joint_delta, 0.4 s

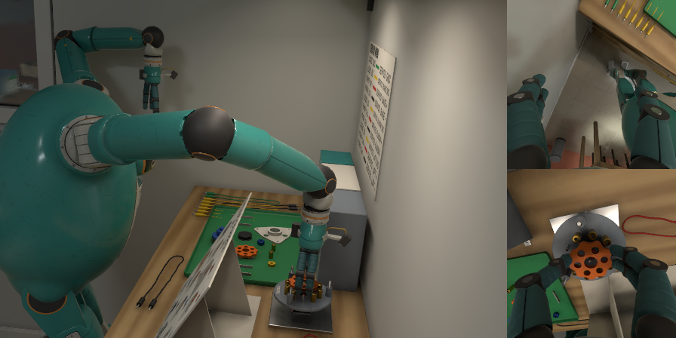R joints 108 86 -117 93 -72 64 -36, 459 -440 90, -2 -1 -100, -55 -83 2, 56, tips 0 -37 145, 12 34 147, -12 38 146. L joints 85 123 -49 132 -55 96 -53, 253 375 299, 0 0 -100, 0 -100 0, 126, tips 0 75 145, 12 -74 147, -12 -74 147. Torso joints 469. Base. Camera -51 -1385 691, 34 89 -31, 94 -34 7

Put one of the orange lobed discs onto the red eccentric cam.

R486492500494499487498485t500509499i500495499m500491499 B500500500
